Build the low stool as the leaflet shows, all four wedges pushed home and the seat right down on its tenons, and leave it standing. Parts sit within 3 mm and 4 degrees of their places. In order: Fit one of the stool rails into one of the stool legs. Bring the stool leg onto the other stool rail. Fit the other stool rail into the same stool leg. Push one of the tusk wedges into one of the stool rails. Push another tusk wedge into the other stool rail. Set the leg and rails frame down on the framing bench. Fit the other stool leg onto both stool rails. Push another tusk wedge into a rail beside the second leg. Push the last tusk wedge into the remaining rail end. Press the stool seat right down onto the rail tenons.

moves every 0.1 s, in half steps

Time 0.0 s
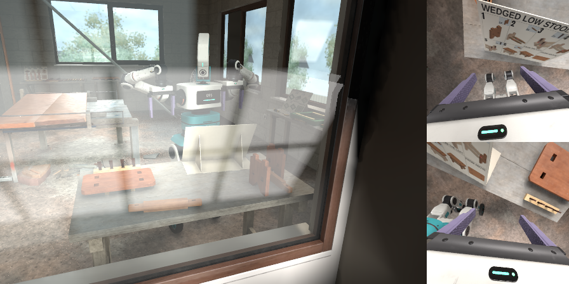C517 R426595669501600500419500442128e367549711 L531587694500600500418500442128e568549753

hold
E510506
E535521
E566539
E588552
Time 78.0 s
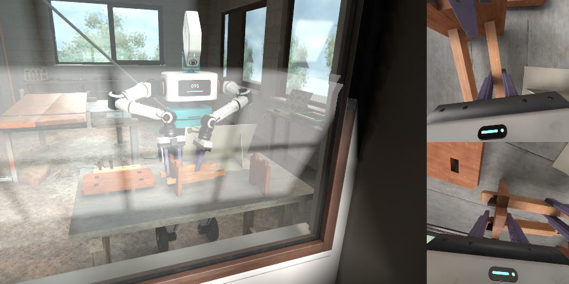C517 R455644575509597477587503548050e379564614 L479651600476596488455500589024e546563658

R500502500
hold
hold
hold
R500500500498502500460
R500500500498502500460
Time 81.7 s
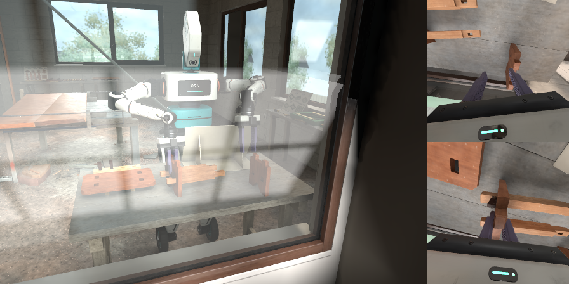C517 R455644575509597476588504548020e379564615 L549618584505597478585508553064e567545670

L570516500500532484500
L541514501498518491500
L520510503499510496500
L510506502
hold
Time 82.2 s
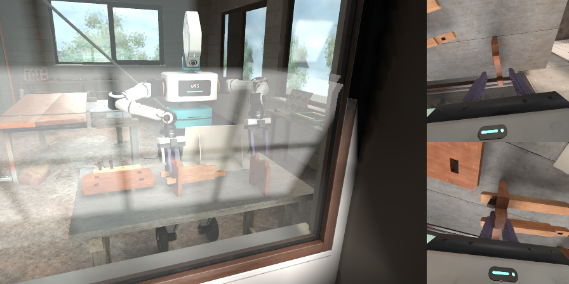C517 R455644575509597476588504548020e379564614 L560621584509597476593501537064e570547672

L502502499
hold
hold
hold
L500524498
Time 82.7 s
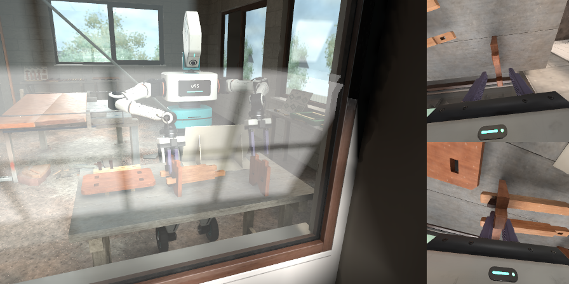C517 R455644575509597476588504548020e379564615 L560622584509597476593500537064e570547672

L501550494
L502566492
L502570492e490532489
L504570493e488532491
L504564493499502498500e487532493
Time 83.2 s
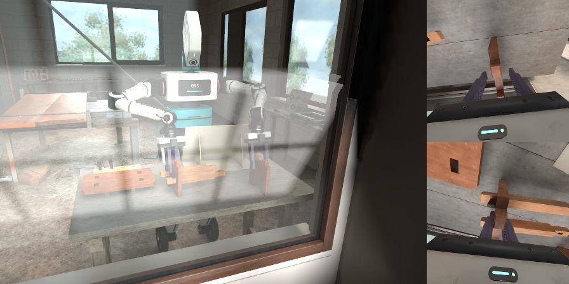C517 R455644575509597476588504548020e379564614 L561640582509597477593500537064e567556669

L503544497
L500520498
hold
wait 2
L500498500500500500460
L500498500500500500460
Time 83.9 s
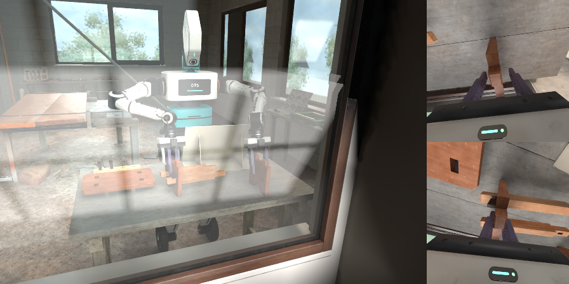C517 R455644575509597476588504548020e379563614 L561644581510597476593500536064e566559669

L500500500500500500460
hold
L500500500500500500460
L500500500500500500471
hold
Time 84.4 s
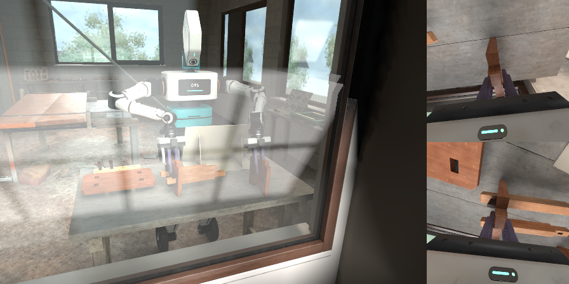C517 R455644575509597476588504548020e379563614 L561644581510597476593500536024e566559669

hold
L500500500
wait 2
R500490500 L490480508500498500500
R500482500 L475462519500498502500
R502472499 L445466540498496501500
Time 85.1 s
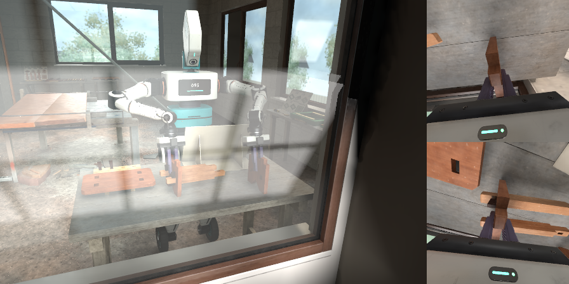C517 R455643574508597476588504548020e379563614 L559641583509597476593500537020e568557670

R502472500 L416488567495492503500
R502476500 L401500581495490503500e524474520
R502480500501500496500 L398502583497490503500e512478511
L397502580497492503500e500486500
R500492500 L400506575497492503500e490494491
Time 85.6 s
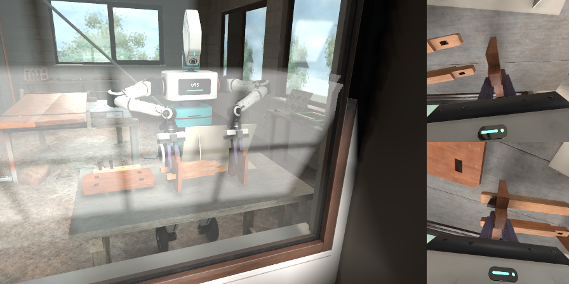C517 R455639574509597477588503548020e378561615 L533640603510596472590504544020e574551675

R502494500 L416506544499494504500
L437508514
L462504497
L481504495
L491500496
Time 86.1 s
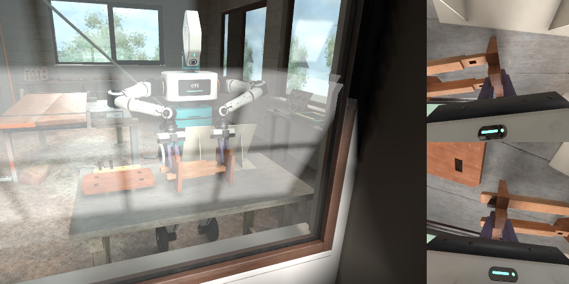C517 R455638574509597476588503548020e378561615 L519642608509596472588505547020e568552670

L497498497498500500500
L498498500
hold
hold
hold
L495496497
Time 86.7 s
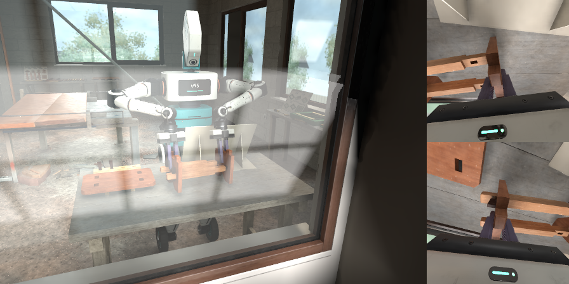C517 R455638574509597476588503548020e378561615 L518642608509595472588505547020e568552670

L490496491
L486496490
L483496492
L483496492
L485498494
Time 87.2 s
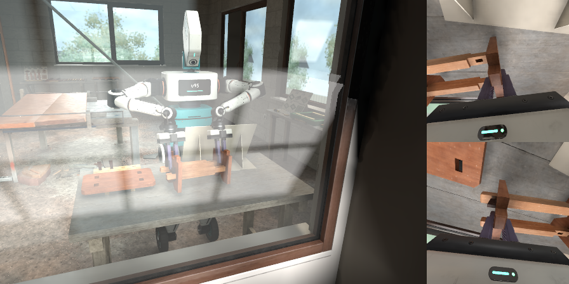C517 R455638574509597476588504548020e378561615 L515642606510596472588504547020e564553667

L487496495
hold
L492496498
hold
L496498499
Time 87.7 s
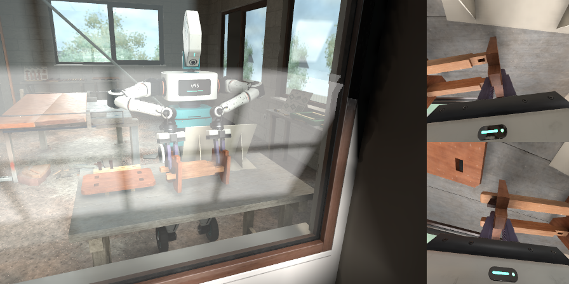C517 R455638574509597476588504548020e378561615 L513642605510596472588505547020e563553666

L481496492
L465494483
L458494478
L456494477
L459494480
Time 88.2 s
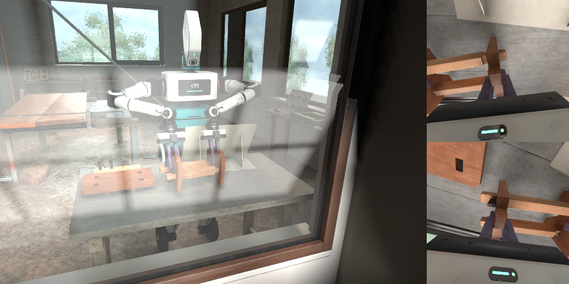C517 R455638574509597476588504548020e378561615 L505641601509596472588505547020e556554662

L478498489
R501504502 L487502493500500500500
R501514502 L495506497505500497500
R500520500 L500508500507500496500
R498518500 L498506500507500497500
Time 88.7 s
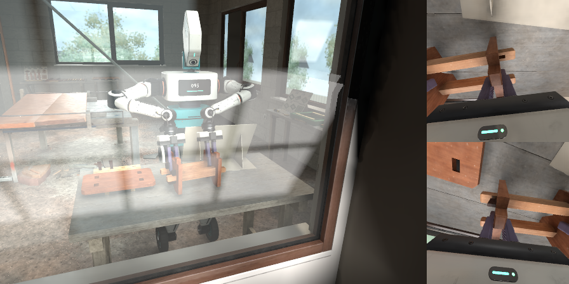C517 R455642574510597477588503548020e379563615 L502642599511596475588502547020e551555660

R498510501
hold
hold
hold
R500498500 L500498500
R500502500500500498500 L500502500e496494499
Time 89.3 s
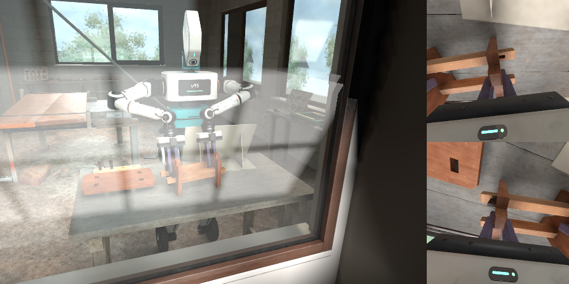C517 R455643574510597477588502548020e378564615 L502643599511597477588501547020e550556659

R500502500501500496500 L502504500
R500502500501500496500 L500502502
hold
hold
hold
hold
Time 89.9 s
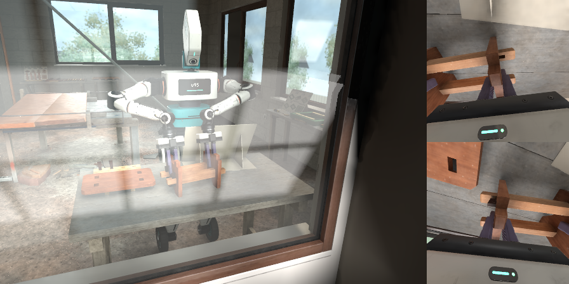C517 R455644574512597478588500548020e378564615 L502644599511597477588501547020e549556659

R500500500500500500518 L502500500500500498520
hold
hold
hold
hold
hold
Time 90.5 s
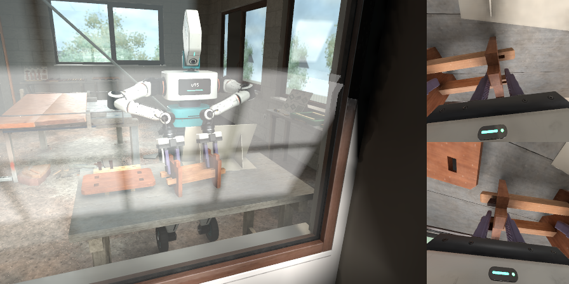C517 R455644574512597478588500548038e378564615 L502644599512597477588500547040e549556659

R499486504 L498486501
R497458505 L497458505
R494424507 L498426508500498502500
R491400510500502500500 L497402512
R479398526504512499500 L507390516501486504500e517438514
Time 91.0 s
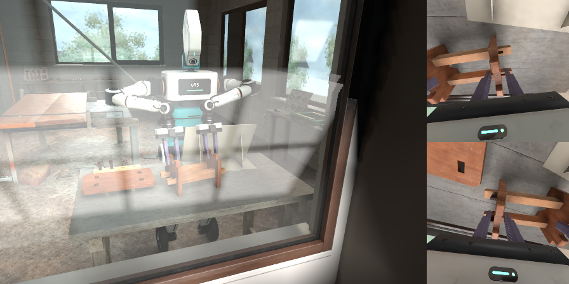C517 R454629576512597477588500548038e375558616 L502629600511596476588501548040e552548660

R452412548509526496500e448464527 L525390524502464509500
R421444566514544491500 L544394533503444515500
R397482570519560488500 L560396541502428519500
R385518567523568489500 L572406552503418521500
R382534563523572489500 L579416564506414520500
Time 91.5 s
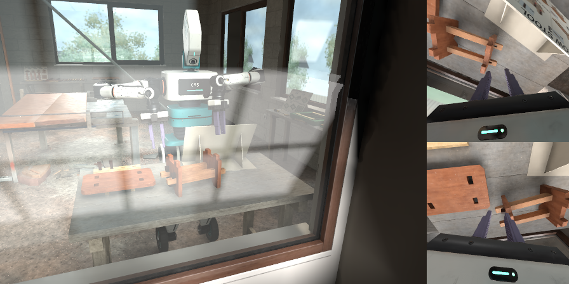C517 R432618591512598485599488505038e354554630 L514601610508598482550511586040e565534671

R381546558523576491500 L587430576506414518500
R381552558524576493500 L591444585507414516500e570476584
R384552555524574495500 L590464589507414514500e565482589
R385550553524572495500 L587482593509414512500e563496591
R383550550521568499500e465490595 L583498592510414511500e556508591
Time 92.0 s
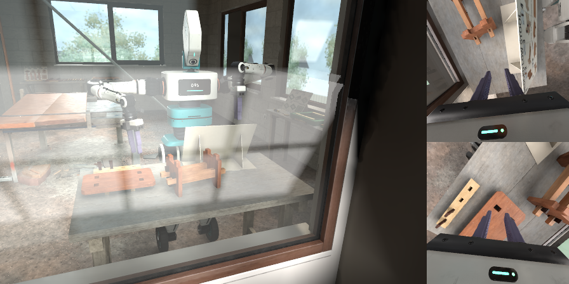C517 R401631606513599497576488437038e336553658 L537587633503600491471509595040e584529694

R383548550520562501500e475492589 L578510588510418509500e547516587
R384542549518554502500e483490582 L563516572511434507500e534518574
R382536546514544501500e488486577 L544514549509452504500
R394528539510530502500 L526510531506470501500
R419518528504514501500 L515506516504484501500
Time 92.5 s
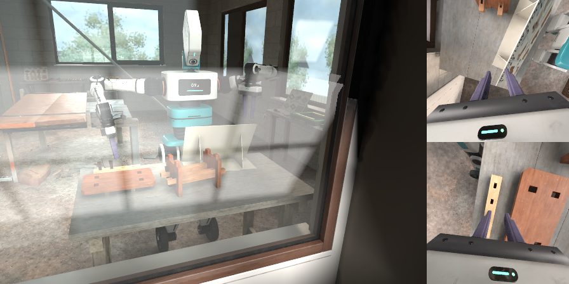C517 R370642618514599505539499408038e331550680 L551590649500600498426501567040e592532712

R449510517501504502500 L509504506502492500500
R471504508 L506502501
R487502503
R493502503
hold
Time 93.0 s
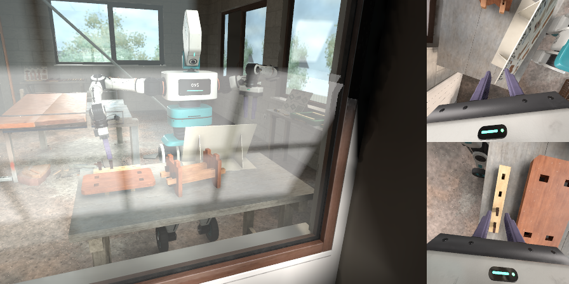C517 R362643621513599505538500407038e331549685 L553590650500600499424500564040e593533713

hold
hold
hold
R500518500500502500500
R498538500
R498546500500504500500
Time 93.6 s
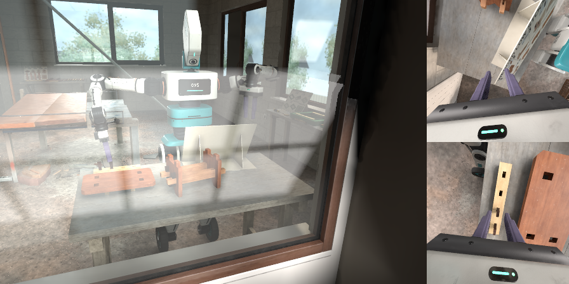C517 R361649621513599506537500407038e331549683 L553590650500600499424500564040e593533713

R500542502
R500528502
R500514500
hold
R500502500500502500500
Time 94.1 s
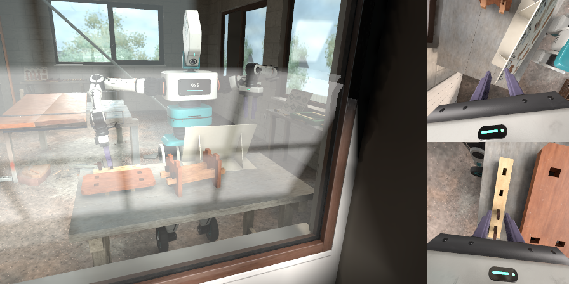C517 R361654621513599505535500407038e331550680 L552590650500600499424500564040e593533713

hold
hold
R500498500500500500462
hold
R500500500
hold
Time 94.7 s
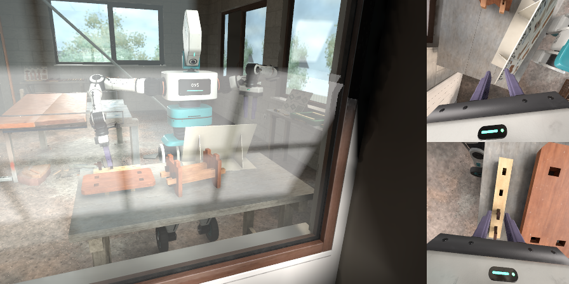C517 R361654621513599505535500406038e331550680 L553590650500600499424500564040e593533713

hold
hold
hold
hold
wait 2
R500472498e498504518
